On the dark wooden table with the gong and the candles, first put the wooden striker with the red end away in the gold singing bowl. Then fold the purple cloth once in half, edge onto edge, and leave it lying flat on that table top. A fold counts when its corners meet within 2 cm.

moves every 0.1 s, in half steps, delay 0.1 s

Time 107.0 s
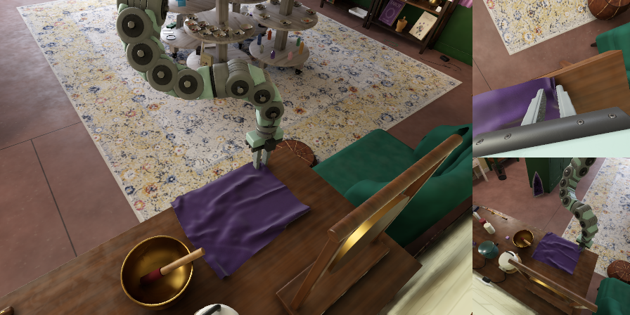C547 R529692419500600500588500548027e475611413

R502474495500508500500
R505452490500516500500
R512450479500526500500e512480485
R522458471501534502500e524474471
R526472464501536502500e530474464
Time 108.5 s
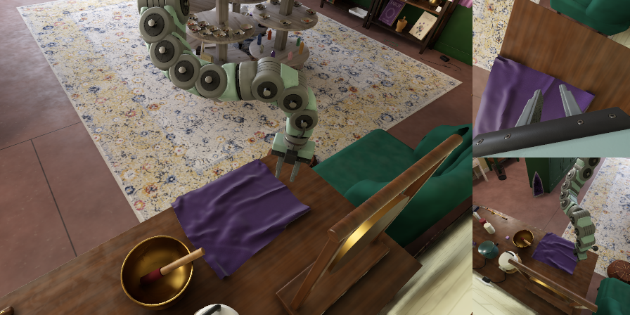C547 R547679394500600501594501467034e492601401

R529506461499538498500
R530506458499538498500
R531506455498538501500
R526510459498536501500
R531506460497536499500
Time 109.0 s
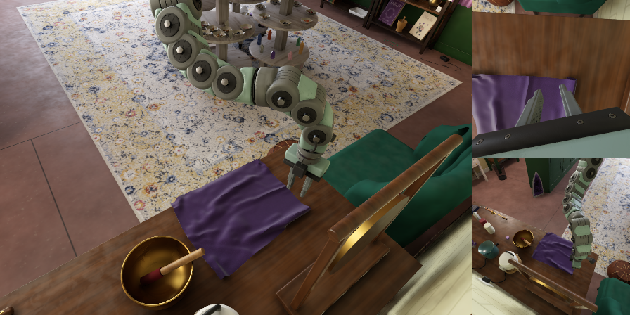C547 R555681383500600501578501437034e502599399

R527508461497534499500
R524508466499530498500
R516502480499518498500
R504502492498508501500
hold
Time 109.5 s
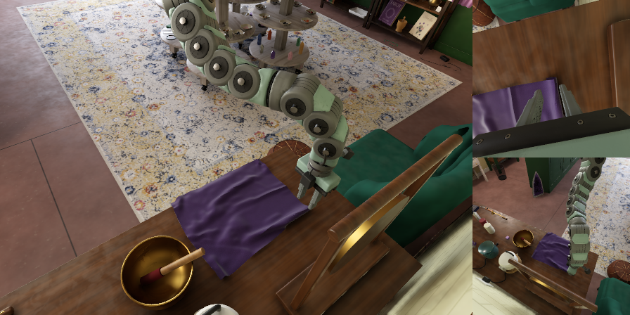C547 R561682376500600501560501420034e512597398

hold
R498516507
R496534514
R497542516
R496536512
